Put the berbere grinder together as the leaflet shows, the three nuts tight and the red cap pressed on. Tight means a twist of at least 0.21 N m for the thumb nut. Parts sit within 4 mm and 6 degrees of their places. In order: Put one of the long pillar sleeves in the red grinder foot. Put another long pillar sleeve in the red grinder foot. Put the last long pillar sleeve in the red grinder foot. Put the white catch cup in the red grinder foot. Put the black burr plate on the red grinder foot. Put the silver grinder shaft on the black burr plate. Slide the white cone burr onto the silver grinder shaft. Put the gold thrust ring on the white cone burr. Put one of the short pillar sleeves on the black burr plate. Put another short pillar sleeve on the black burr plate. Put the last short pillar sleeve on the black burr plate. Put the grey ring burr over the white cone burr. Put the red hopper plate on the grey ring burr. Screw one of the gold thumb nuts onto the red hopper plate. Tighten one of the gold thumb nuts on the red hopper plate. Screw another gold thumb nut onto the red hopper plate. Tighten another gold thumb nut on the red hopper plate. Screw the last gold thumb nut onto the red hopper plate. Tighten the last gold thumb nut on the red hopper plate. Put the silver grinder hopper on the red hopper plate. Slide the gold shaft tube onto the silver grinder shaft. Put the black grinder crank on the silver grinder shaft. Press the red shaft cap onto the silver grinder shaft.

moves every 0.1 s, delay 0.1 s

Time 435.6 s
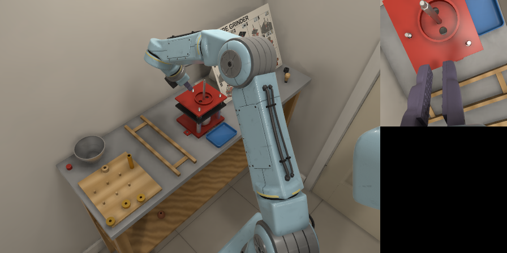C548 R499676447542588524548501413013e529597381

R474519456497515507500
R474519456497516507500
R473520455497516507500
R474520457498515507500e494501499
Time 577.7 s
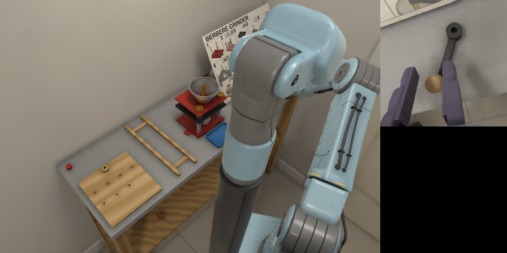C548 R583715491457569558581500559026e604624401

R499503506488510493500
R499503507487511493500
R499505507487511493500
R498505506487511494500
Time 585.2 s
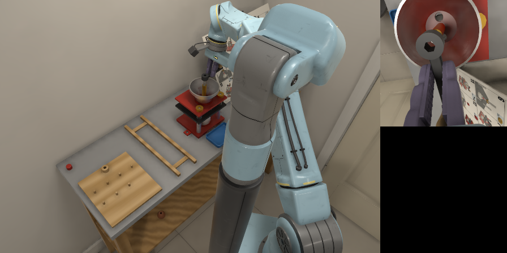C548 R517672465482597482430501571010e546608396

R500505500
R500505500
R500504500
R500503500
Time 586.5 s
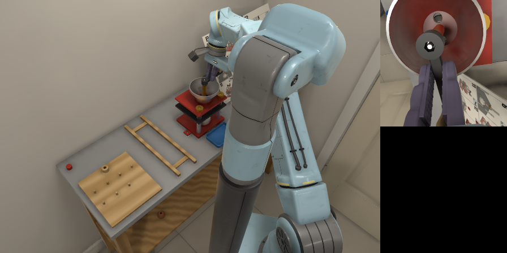C548 R517677465482597482430501571010e546609397

R500504500500500501507
hold
hold
hold
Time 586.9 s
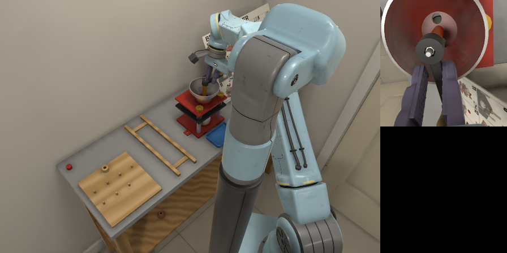C548 R517679465481596481430500571017e546609397

hold
R499492501
R498483500
R493478494500501500500
R485479487499502501500
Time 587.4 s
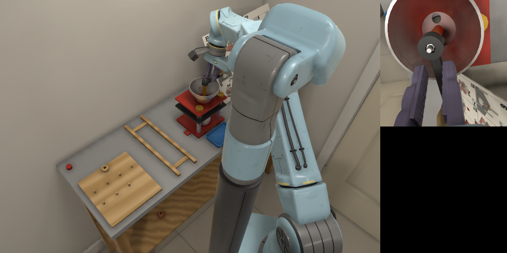C548 R517675465481596482430500571017e546608397

R474489477497504503500
R466500469496505504500
R461507466496505504500
R460509468497506504500
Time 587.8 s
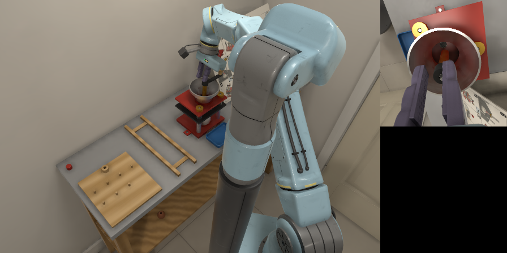C548 R506670456477595479434500575017e543602391

R460511471497506504500
R458512471496506505510
R458514472496505505500
R458515473497505505500
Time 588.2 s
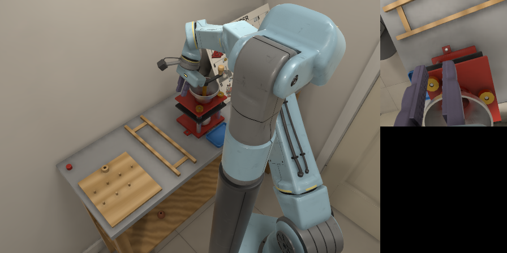C548 R489675442469592477441500581019e537598385

R457515474497505504500
R457515475497506504500
R456516477497506505500
R456516477498505505500
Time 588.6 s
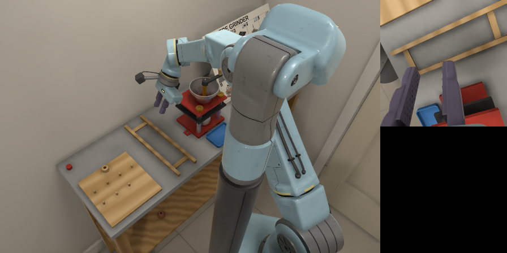C548 R470682431461589476448501585027e530599382

R456517479498505505500
R455517479498505505500
R456517481498505505500
R456518482498505505500
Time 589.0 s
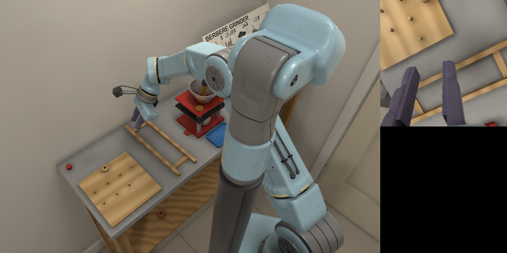C548 R450689421453585476455500589027e521603380

R454518483498506505500
R454518485498506505500
R455519485498505505500
R454520487499505505500
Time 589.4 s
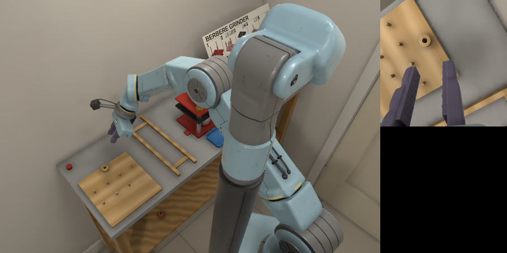C548 R431697413445581478463500593027e511611380

R453521488499505506500
R454521489499505506500
R455522491499505505500
R455522493499504505500
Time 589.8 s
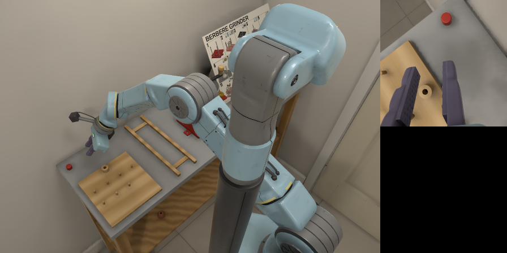C548 R411706407438576480470500595027e500623379

R461522497499504504500
R467522499500504504500
R478518501
R488515504500501502500
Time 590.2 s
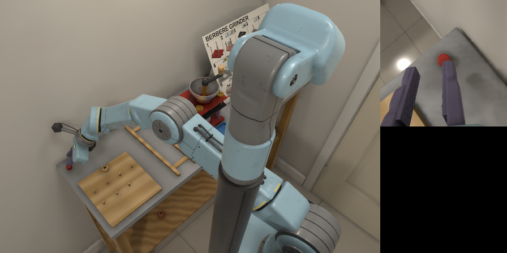C548 R393716405433572483476500597027e489640376

R495508504
R499502502
hold
hold
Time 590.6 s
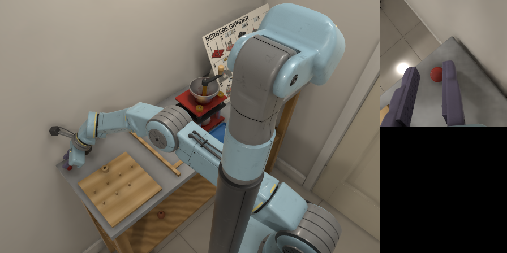C548 R390720406431571483477500597027e487646377

hold
hold
hold
R499500501
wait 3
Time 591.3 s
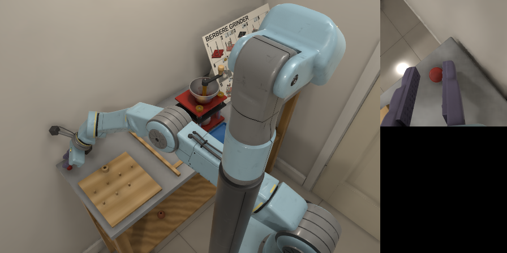C548 R390720406431571483477500597027e487646377

R501508499
R501515499
R501517498
R501513497
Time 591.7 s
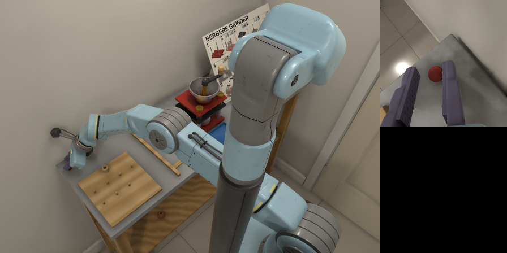C548 R390723406431571484476500597027e487648377

R501508498
hold
hold
R500499500500500500472
